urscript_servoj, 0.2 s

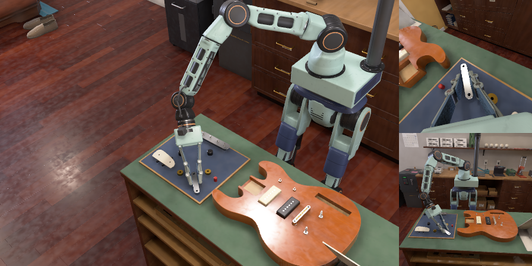R joints 45 67 24 82 -139 -38 -120, 650 -117 874, 45 57 -69, 78 -63 -1, 18. Torso joints 430. Base. Camera 1390 715 2097, -51 -54 -67, -68 73 -7
servoj([0.7864, 1.1628, 0.4263, 1.4244, -2.4321, -0.6714, -2.0895])
rq_move(221)
set_torso([0.430])
set_base([0.000, 0.000, 0.0000])

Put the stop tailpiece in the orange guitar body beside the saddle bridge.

servoj([0.7862, 1.1412, 0.4247, 1.4354, -2.4299, -0.6779, -2.0812])
rq_move(238)
